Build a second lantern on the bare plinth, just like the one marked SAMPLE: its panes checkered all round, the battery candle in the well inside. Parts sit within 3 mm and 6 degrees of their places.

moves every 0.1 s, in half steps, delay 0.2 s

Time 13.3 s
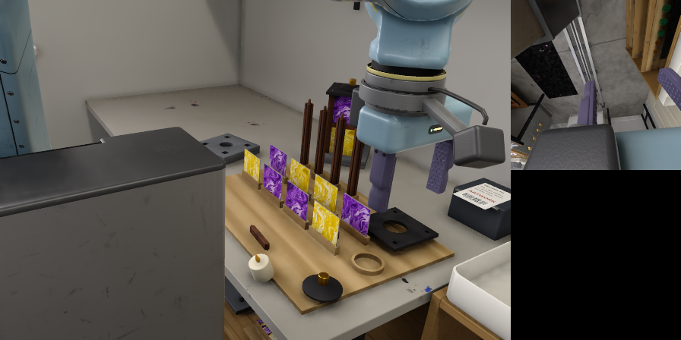C525 R533552342500600500585500553072e454493325

hold
R500494500
R500482500e500482500
R500466500e500464500
R500454500e500456500
R500450500e499458503
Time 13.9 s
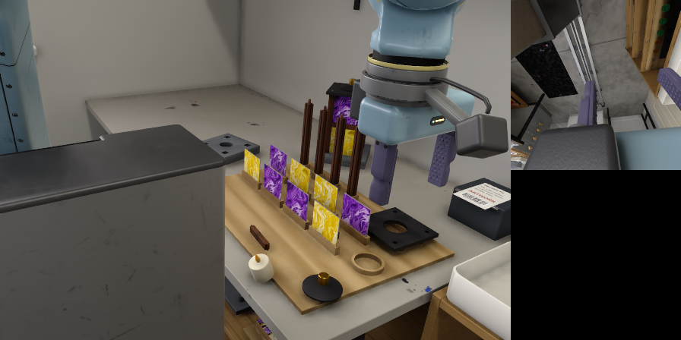C525 R533548342500600500585500553072e454489325

R500456500e499460503
R500460500e500460500
R500470500e502462496
R500484500e502474496
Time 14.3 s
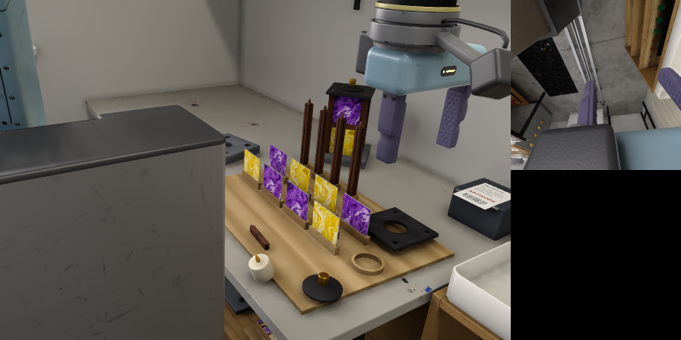C525 R533538342500600500585500553072e453480326

Re501490497
hold
hold
hold
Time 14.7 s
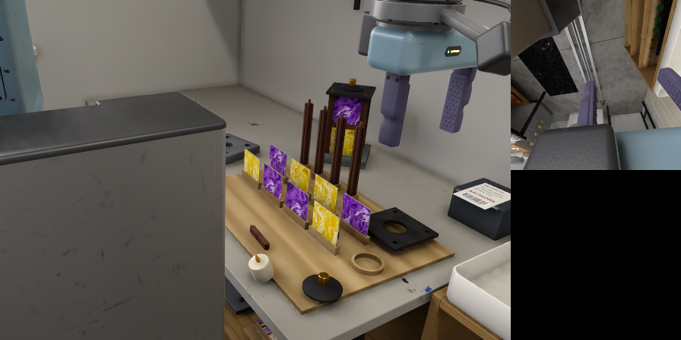C525 R533536342500600500585500553072e454477325

hold
B501500495
B504500483
B508500469
B512500457
B515500446
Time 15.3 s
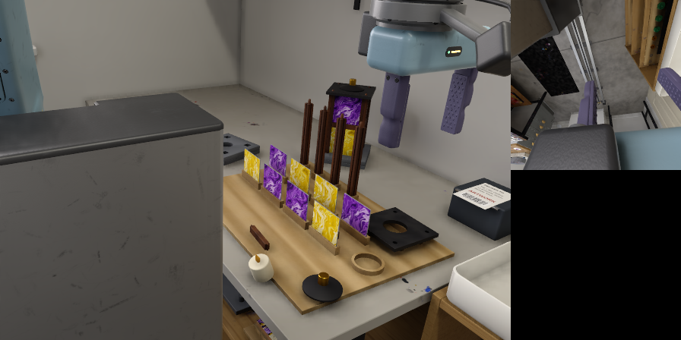C525 R532536340500600500587500550072e451477326

B517501437
B518503432
B518504429
B519504427
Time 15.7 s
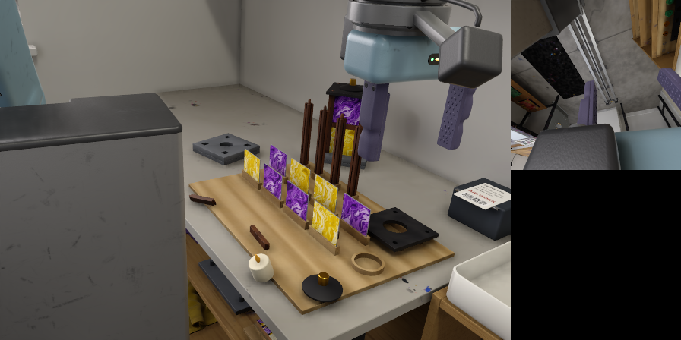C525 R524536330500600500594500534072e441477331

B519505428
B517506434
B514506441
B511505450
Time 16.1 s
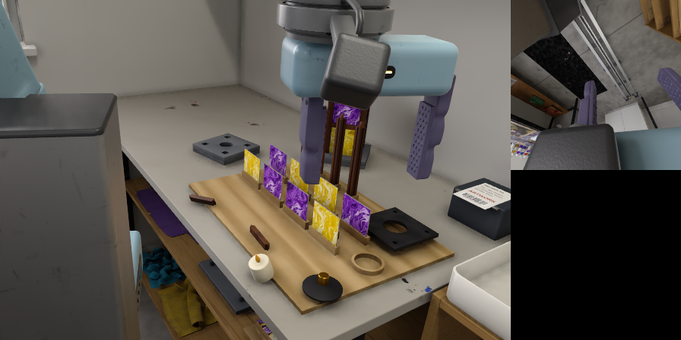C525 R510536320500600500599500513072e430477338

B508504463
B505503475
B503502489
hold
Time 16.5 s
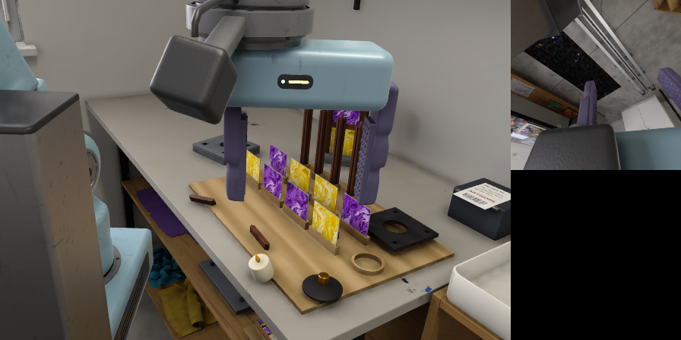C525 R500536314500600500600500499072e423477342

hold
hold
hold
hold
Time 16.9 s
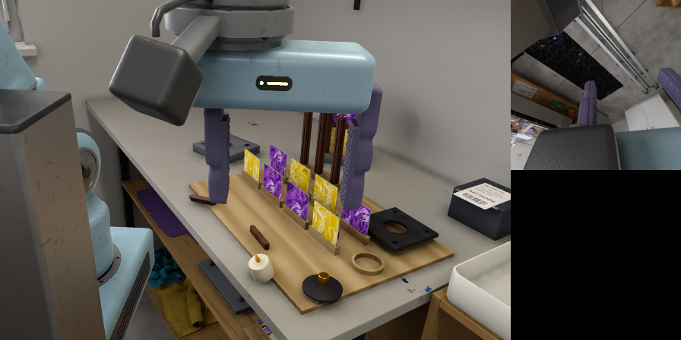C525 R499536314500600500600500498072e423477343

R500486511500500500494
R499474523500502500500
R498490556500506500500
R495516583500508500500
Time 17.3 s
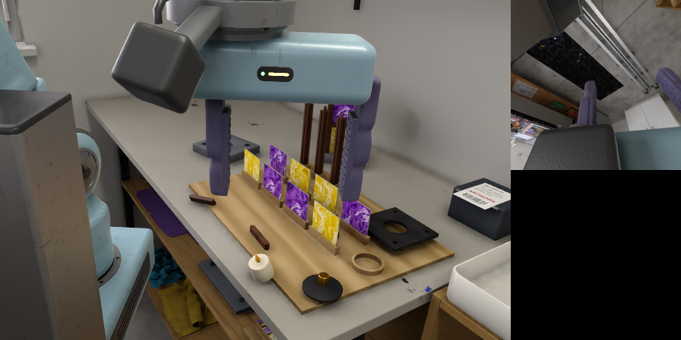C525 R499533316500600500600500498066e423475345

R494530598500508500500
R495532601500510500500
R495534601500510500500
R495534602500508500500
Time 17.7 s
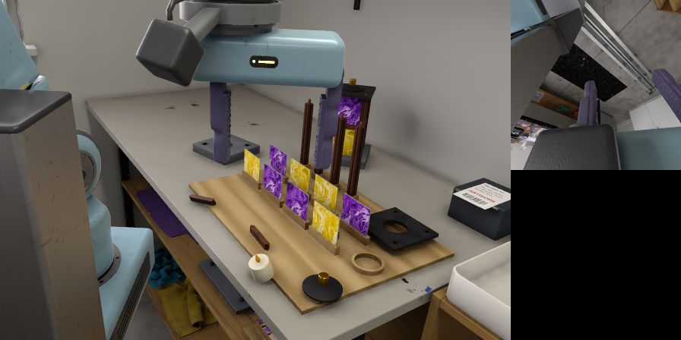C525 R498538336500600500600500491066e420471356

R495532601501508498500
R495532602503510499500
R495532602502510501500
R495534601500510500500
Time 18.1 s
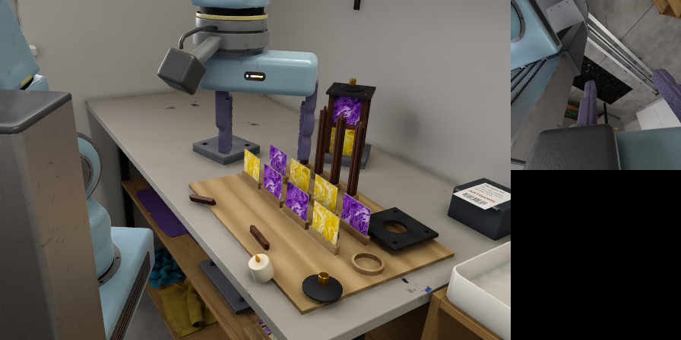C525 R496546359500600500599500484066e419469362

R495534602500508500500
R495532602503508499500
R495532602503510499500
R495532601500510500500
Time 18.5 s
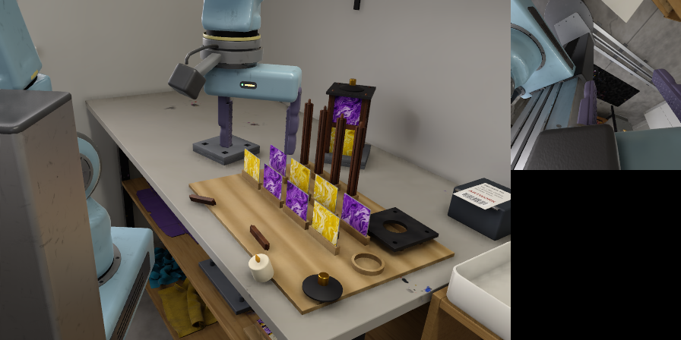C525 R495553381500600500597500477066e422467367

R495532601500508500500
R497534603503508499500
R495534602503510499500
R495532602502510501500
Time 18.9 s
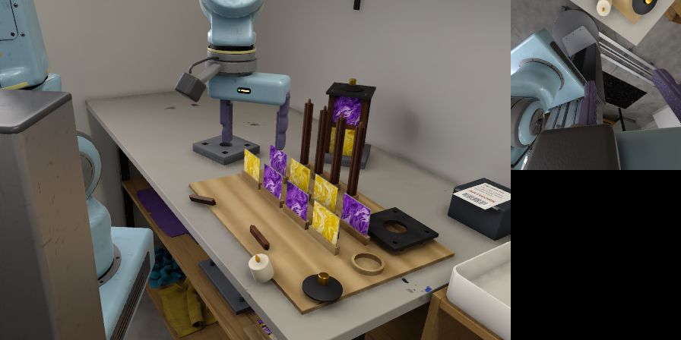C525 R494561404500600500595500470066e430465378

R497532603500508500500
R497532603501508498500
R496532603503510499500
R497532603502510501500
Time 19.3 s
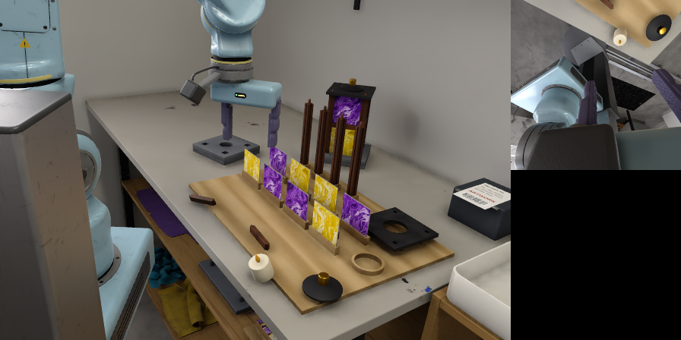C525 R492568426500600499593500463066e439465394

R496532603500508500500
R496532605501508498500
R495532601503510499500
R496532603502510501500
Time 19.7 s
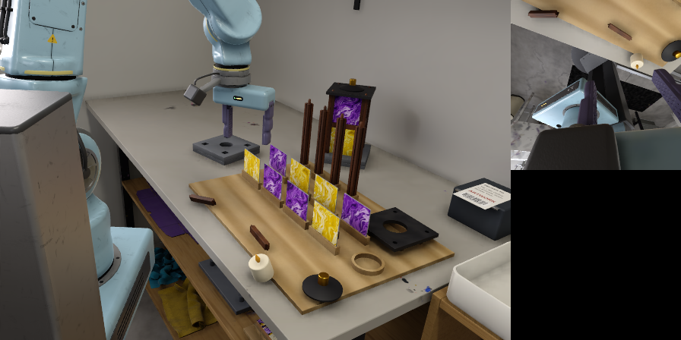C525 R491576448500600499590500457066e444468413

R496532605500508500500
R494532604501508498500
R495532602503510499500
R496534603502510501500
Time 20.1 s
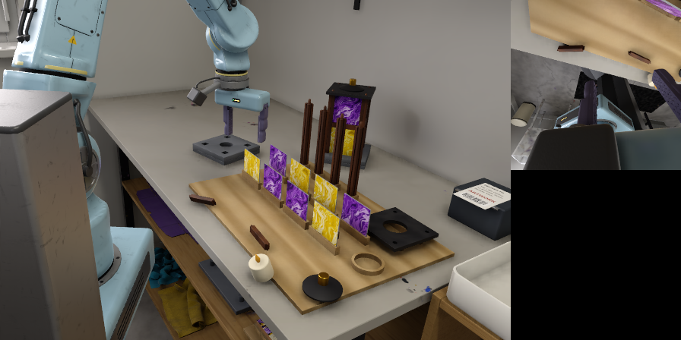C525 R490583471500600499587500450066e447475432

R496534603500508500500
R495532602501508498500
R495532601503510499500
R495532601502510501500
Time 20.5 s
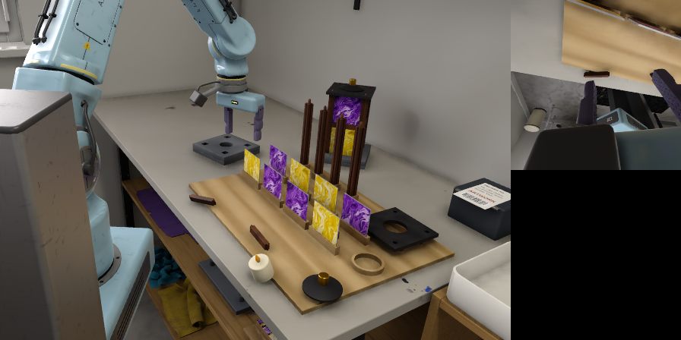C525 R488591494500600500583500444066e448485449

R495534602500510500500
R495534602500508500500
R495532601500508500500
R495532601501510498500
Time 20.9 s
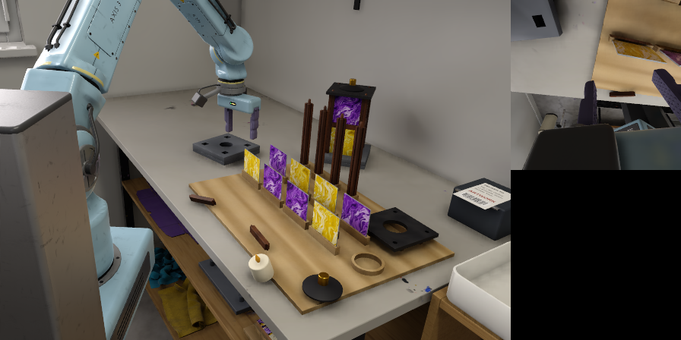C525 R487598516500600499579500438066e448498464

R494534600503510499500
R496534599502508501500
R498532595502508501500
R496532583500508500500
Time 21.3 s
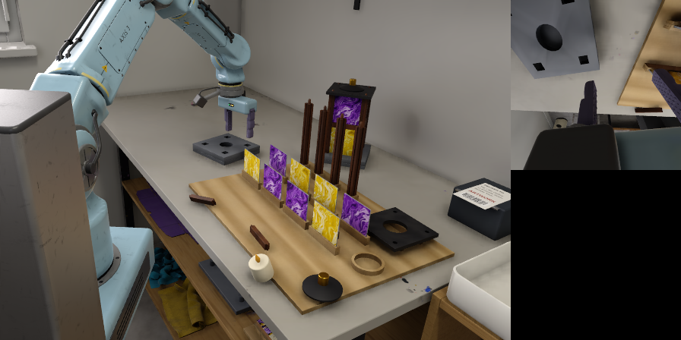C525 R486606539500600499574500433066e449516477

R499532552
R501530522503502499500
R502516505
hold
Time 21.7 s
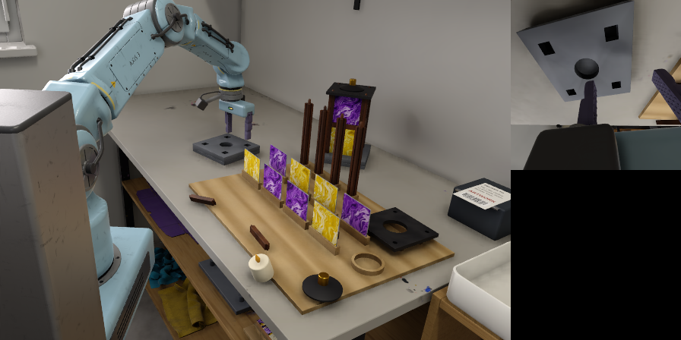C525 R485613551500600499572500430066e451531484

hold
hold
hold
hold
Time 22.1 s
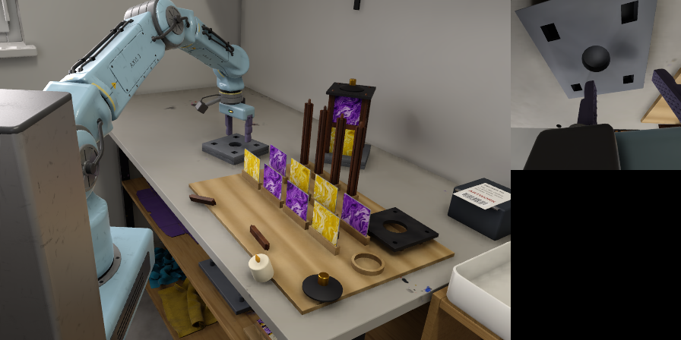C525 R485613551500600500572500430066e451531484

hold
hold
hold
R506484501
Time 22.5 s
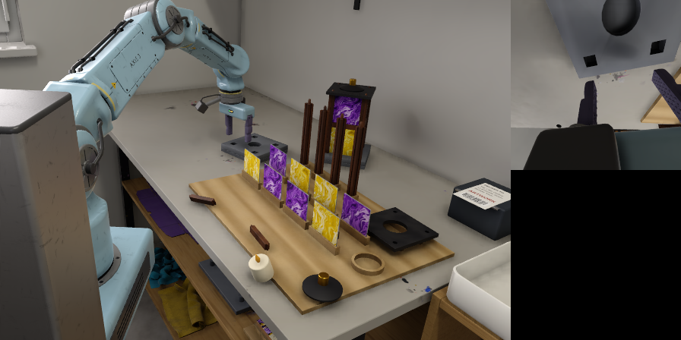C525 R485613551500600500572500430066e451531484

R519472502
R549478502
R575496504
R585508504
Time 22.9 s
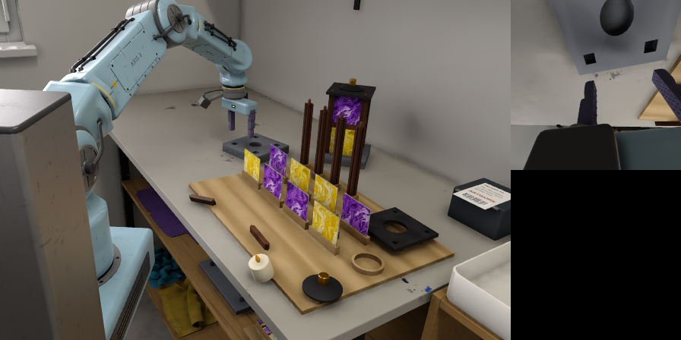C525 R490609551500600500572500430066e454532483

R576514505
R547520503500502500500
R522526501
R506516501500500500500
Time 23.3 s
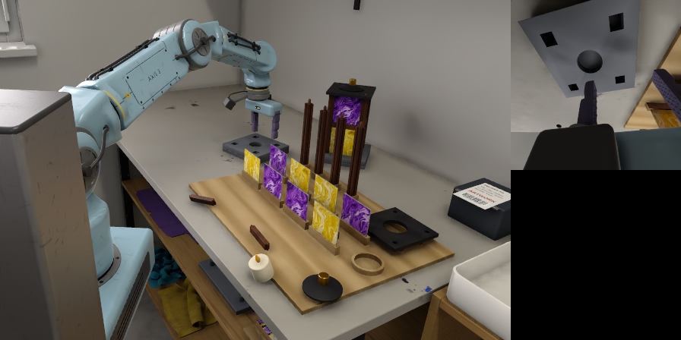C525 R506612552500600500571500430066e466543483

hold
hold
hold
hold
hold
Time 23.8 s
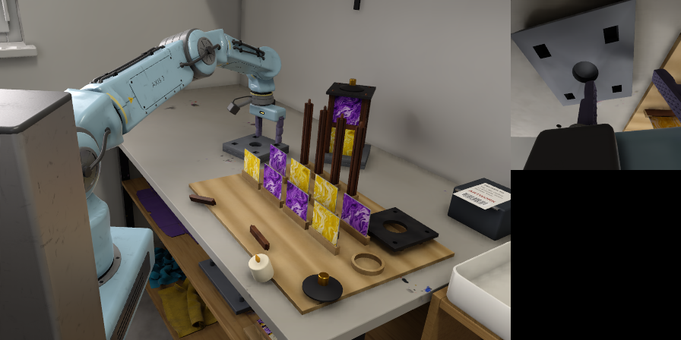C525 R506614552500600500571500430066e467546483

R500514500
R500528500
R502536501
R503534499
R503532499
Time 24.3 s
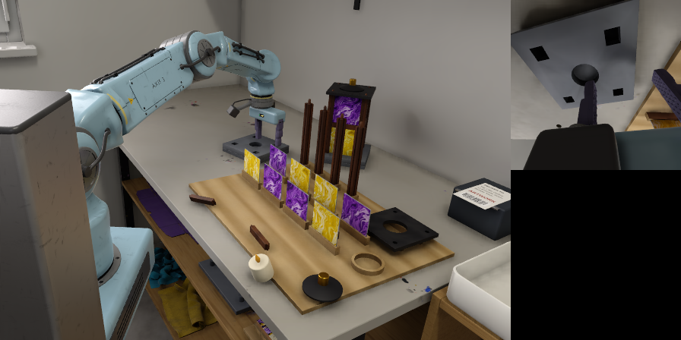C525 R506618552500600500571500430066e467548484

R501524498
R500512500
hold
hold
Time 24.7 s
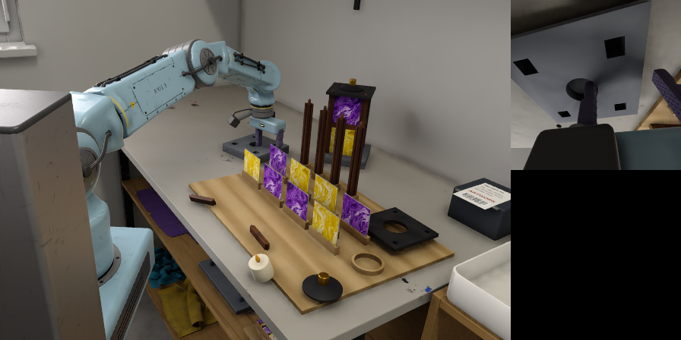C525 R507624552500600500571500430066e468551484

hold
R500500500500500500475
hold
hold
hold
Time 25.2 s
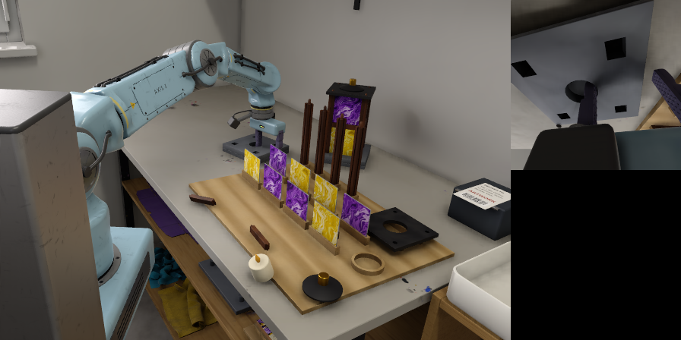C525 R507624552500600500571500430061e468551484

hold
hold
R494494499
R490480498500502500500
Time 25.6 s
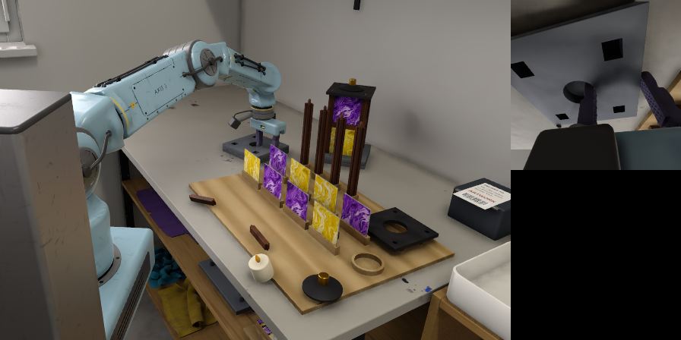C525 R507624552500600500571500430050e468551484

R479474489500506500500
R465476476502510501500
R456484466502512501500
R453488462500512500500e450432495
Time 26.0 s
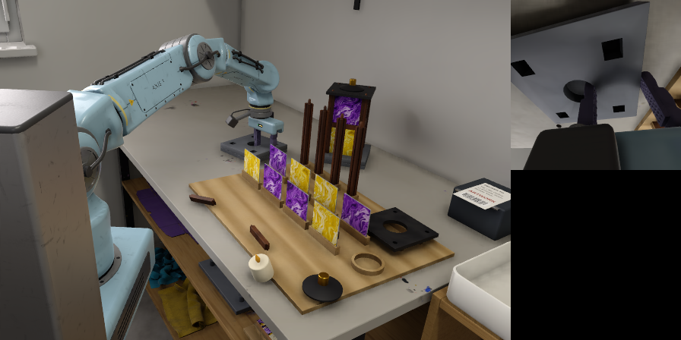C525 R504622550500600499569499427050e463542484

R453484462500514500500
R455486463500514500500
R456490466500512500500
R461496470500510500500
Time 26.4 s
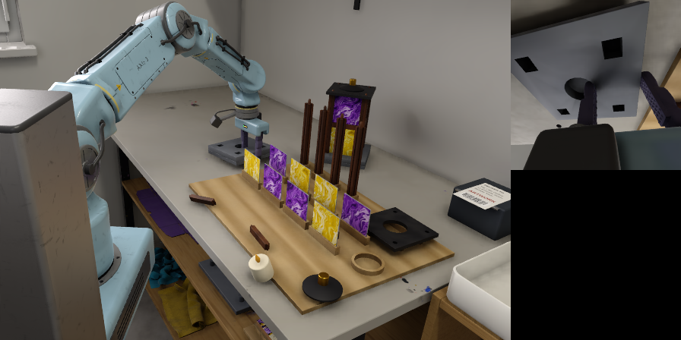C525 R494621542501600500560500420050e453529482

R469502476499508502500
R486510487
R495516496
R496516498498498499500
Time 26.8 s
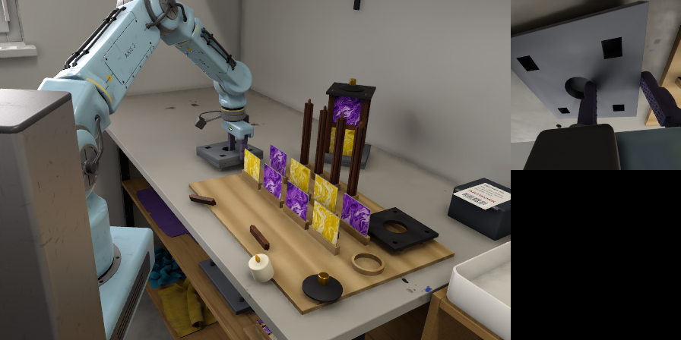C525 R487622536500600501553501415050e448524481

R496510500
hold
hold
R500494500500500500500
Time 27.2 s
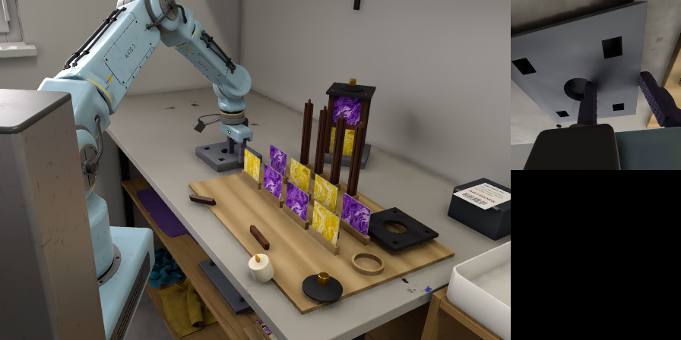C525 R487623536501600500554500416050e448525482

hold
hold
hold
R500494500
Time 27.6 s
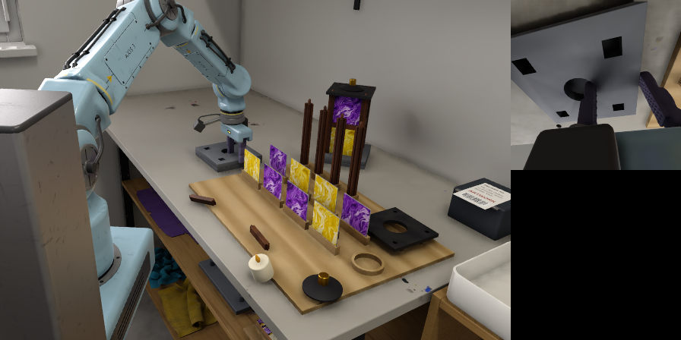C525 R487623536501600500553500415050e448524481

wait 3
R500502500500500500516
R498508499
R496512500499498502500
R496512498
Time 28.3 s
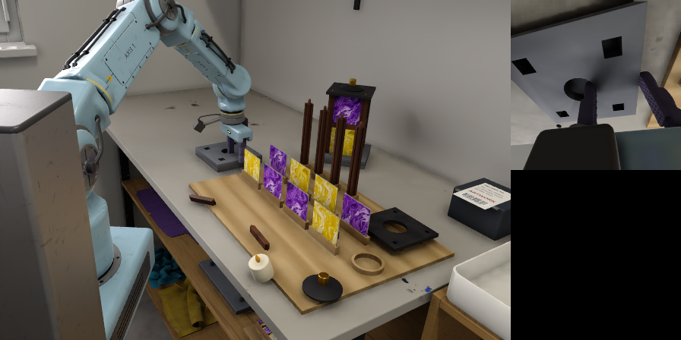C525 R487623536501600501553500415053e448525482

hold
hold
R497498501498500499488
R497482501
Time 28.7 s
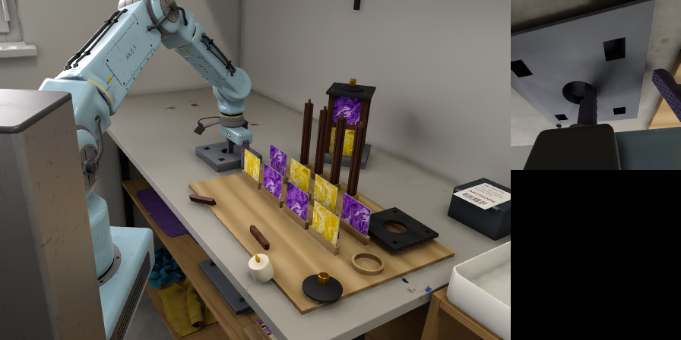C525 R487625536500600500554500416066e449525482

R498462504
R501432503
R501410498
R501400487
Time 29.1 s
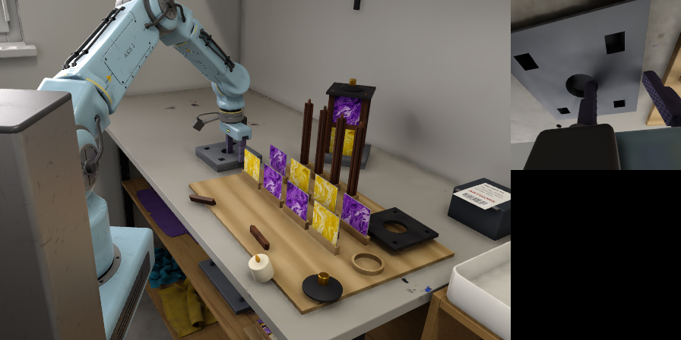C525 R486619536500600500554500416054e447521480

R504404471
R510432441
R514464412499502502500
R517490396497502503500
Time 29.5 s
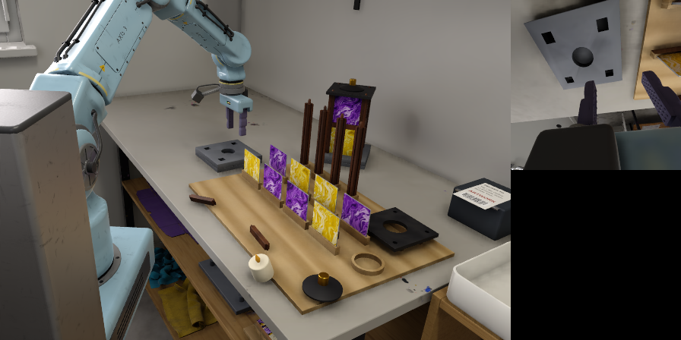C525 R487598532500600500554500416054e446506471

R519504391497502503500
R518512394
R517512392497502501500
R516510393497502503500
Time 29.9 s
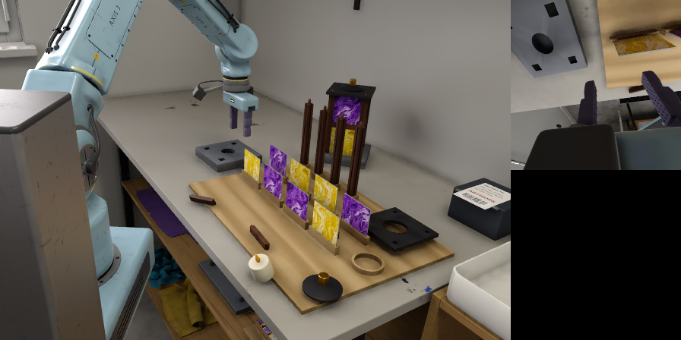C525 R491596509499600499553500415054e448495460

R518512392
R518512394497502501500
R517510392497502503500
R516510393
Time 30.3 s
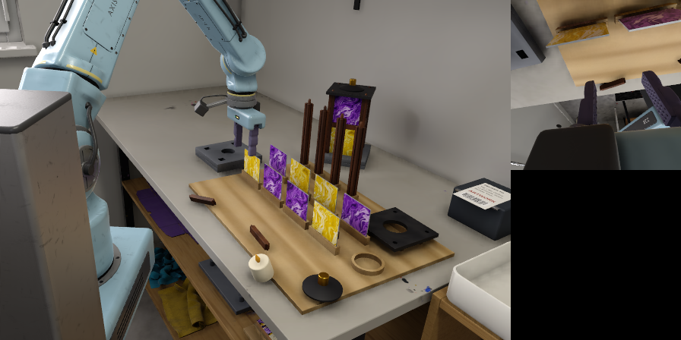C525 R495599485497600498552499414054e453487451

R518512392497502501500
R517512392497502501500
R517510392497502503500e529488463
R518510394
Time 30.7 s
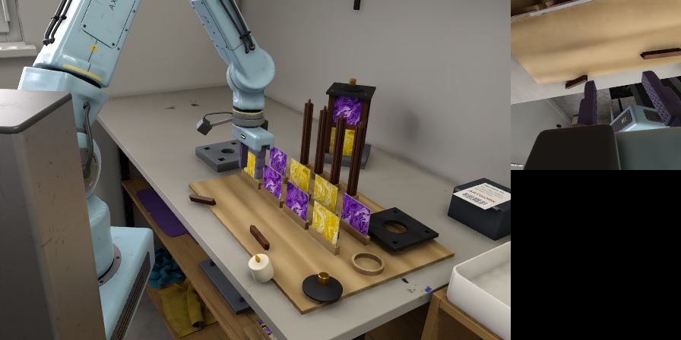C525 R498602461496600496551499414054e460483441

R518512392497502501500
R519512391497502501500
R518510394497502503500
R515512400
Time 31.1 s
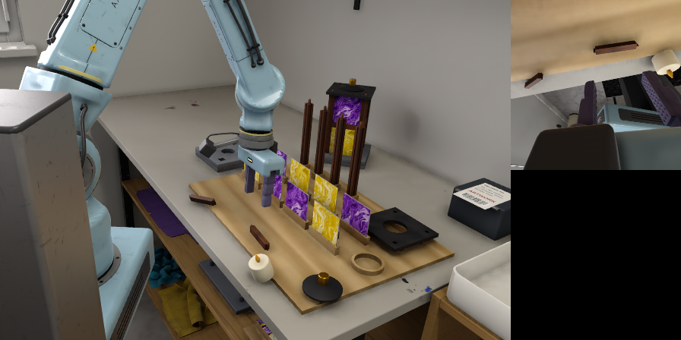C525 R502604437494600495549498413054e468481432

R512514412
R508520442497500501500
R505526474
R502518494
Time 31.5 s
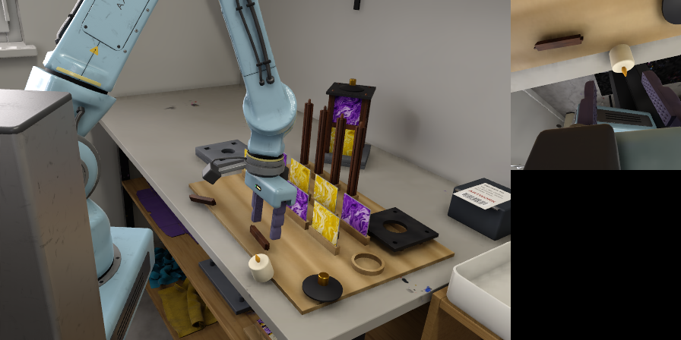C525 R505607417493600494549498413054e477482423

hold
hold
R500500500
R501504498
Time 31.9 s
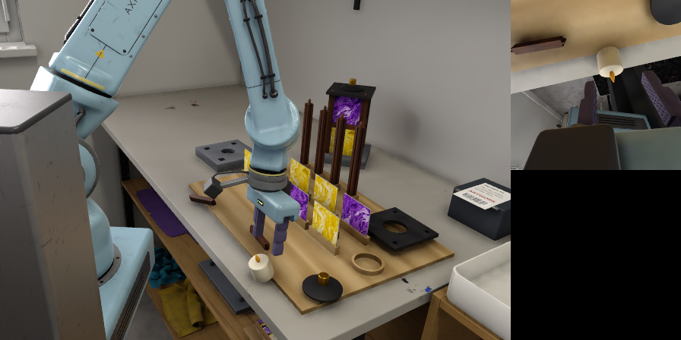C525 R506610415492599493549498413054e480483423

R495518496504500495500
R492532494506500492500
R494538493
R498542495502502496500
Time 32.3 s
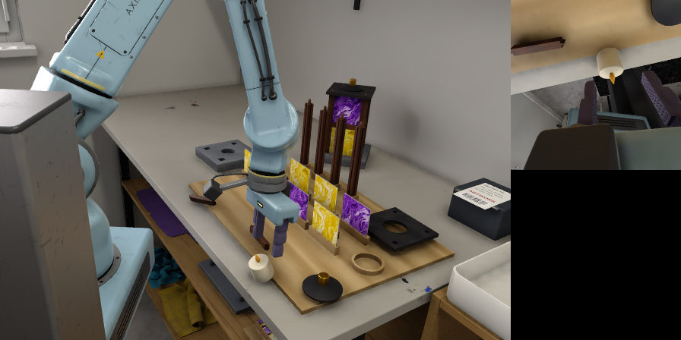C525 R505613414495600495549498413054e484484420

R500538496
R500528496
R498516499
hold
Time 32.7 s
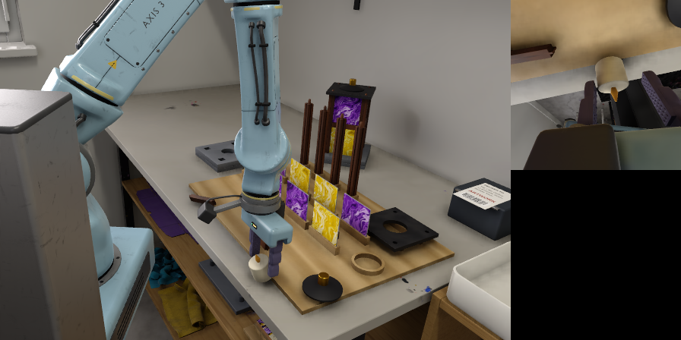C525 R505621413497600496548498412054e493490417

hold
hold
R500500500500498500477
hold
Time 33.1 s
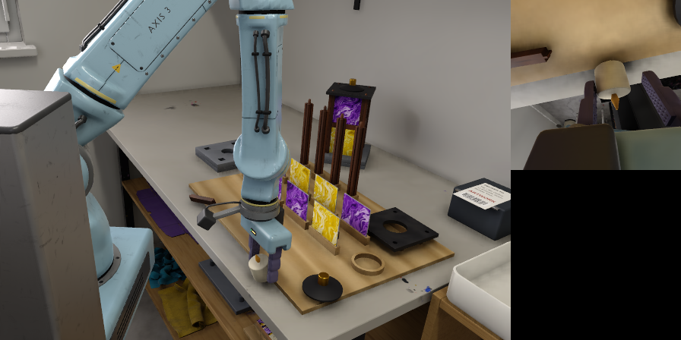C525 R504622413497600496548498412054e494490417

hold
hold
hold
hold
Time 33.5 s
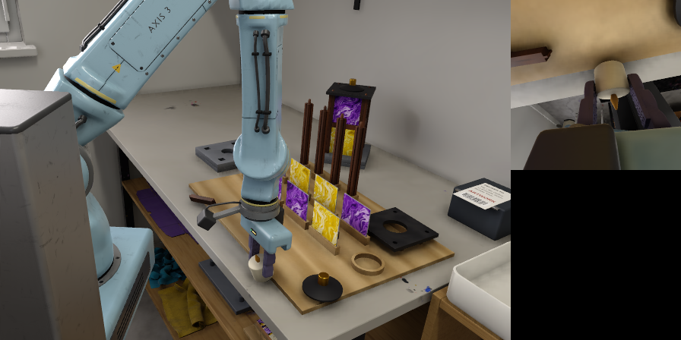C525 R504622413497600496549498413036e494490417

hold
R500500500500500500490
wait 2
R500496500
R501480503
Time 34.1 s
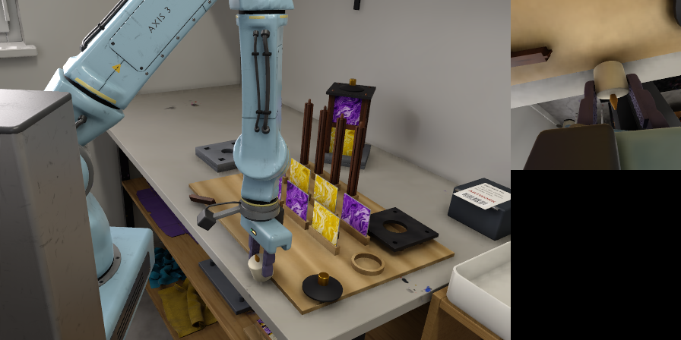C525 R504622413497600496549498413036e494490417

R498464510499498502500
R486470542498490504500
R475484578498482506500
R470492598495476507500
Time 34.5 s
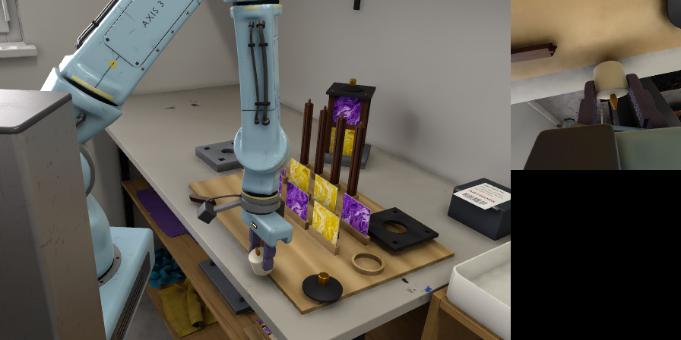C525 R504617415496600496550498413036e486486422

R467496601495474507500
R466498603495474507500
R469498602495474507500
R468496604495474507500
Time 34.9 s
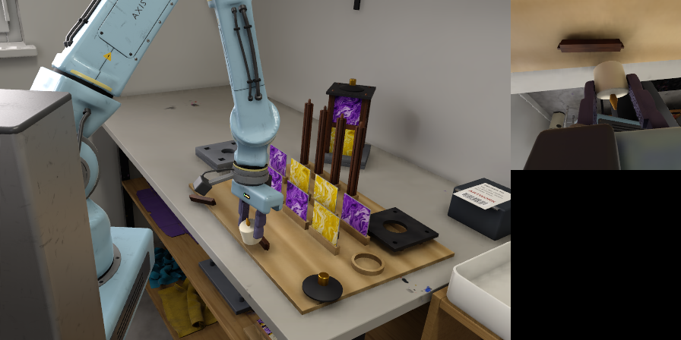C525 R496616439492599490567498426036e473488440

R466496603495474507500e444518558
R467496601495474507500e447520556
R468496604495474507500e454524550
R469498602494474504500
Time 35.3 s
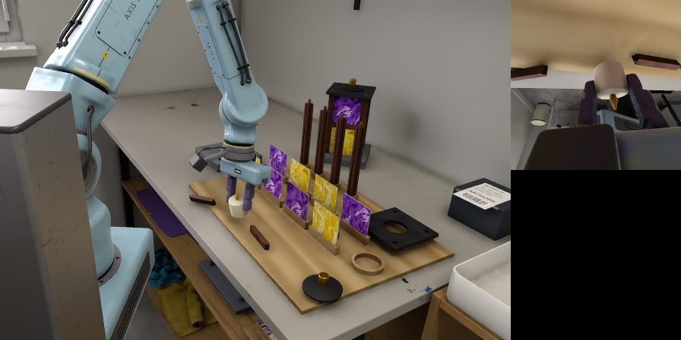C525 R490615459490598485579499439036e460492453

R469498602494474504500
R468496604494474504500
R469496600494476504500
R473496602492476503500
